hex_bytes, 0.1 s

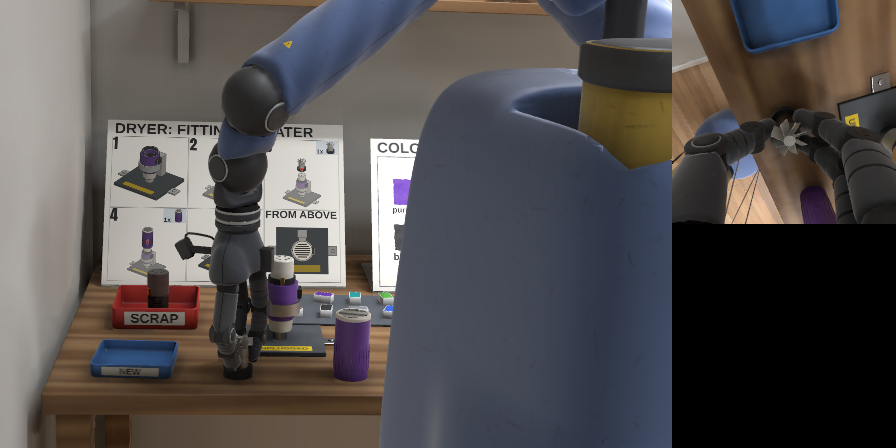R -113 545 1447, 1 100 5, 27 -5 96, 17, tips 0 -20 176, 15 20 178, -15 20 178. Camera 584, 1 24 97, 100 -4 0

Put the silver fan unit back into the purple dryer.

80A8077A1800800800FC9800800800800800800800800800
